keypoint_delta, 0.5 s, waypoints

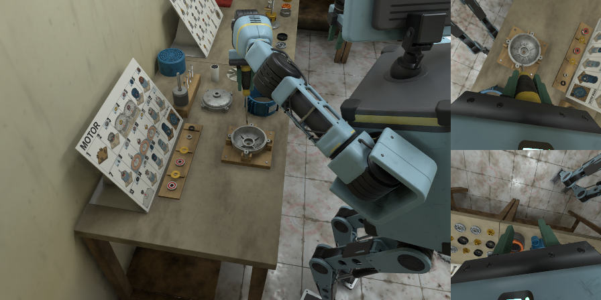R 414 697 1186, 0 100 0, 25 0 -97, 50. L 73 729 950, 2 89 -46, -100 0 -5, 30. Base. Camera 927, 0 74 67, 100 -1 0

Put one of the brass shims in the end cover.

R501499499 L494470474540515533480514536 B500500500
